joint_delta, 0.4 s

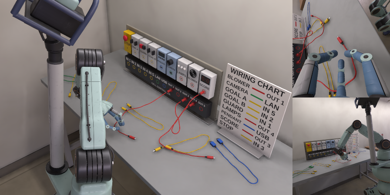R joints -69 42 100 134 -77 157, 247 331 52, 41 -62 -67, -37 56 -74, 20, tips 0 -19 145, 15 9 145, -16 9 144. Torso joints 230. Base. Camera -272 -687 1044, 45 67 -59, 83 -56 -1

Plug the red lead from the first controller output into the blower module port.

R541504493521448531497t500502501i500500502m500500503
